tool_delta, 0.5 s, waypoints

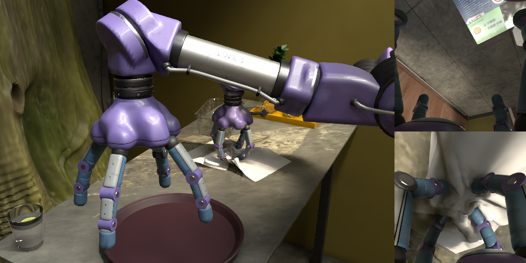R 114 643 1344, 0 100 1, -64 0 -77, 55, tips 0 -37 177, 38 0 176, 0 37 176, -38 0 177. L -95 380 601, 1 99 -12, 29 11 95, 195, tips 0 110 179, 110 0 179, 0 -110 179, -110 0 179. Camera 660, 0 39 92, 100 1 0

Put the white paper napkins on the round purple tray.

R503499503500501500521t500489502i511500502m500511502r490500502 L500500500
